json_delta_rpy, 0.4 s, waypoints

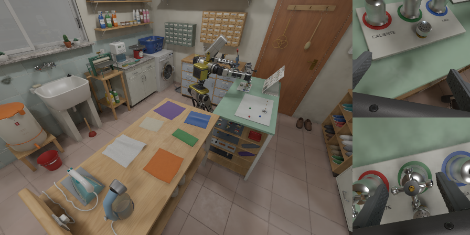R 508 -350 953, 12 -27 -95, -91 -42 0, 70. L 519 -142 952, -11 -77 -63, -99 14 0, 110. Base. Camera -1332 -1322 1797, 44 64 -63, 83 -56 1

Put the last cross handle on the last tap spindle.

{"right": {"position": {"x": -1.5, "y": 0.1, "z": 12.0}, "rotation": {"roll": 0.1, "pitch": 0.0, "yaw": 0.0}, "grip": 0.68}, "left": {"position": {"x": 0.1, "y": 0.1, "z": 0.0}}, "base": {"forward": -0.1, "left": 0.0, "turn_left": 0.0}}
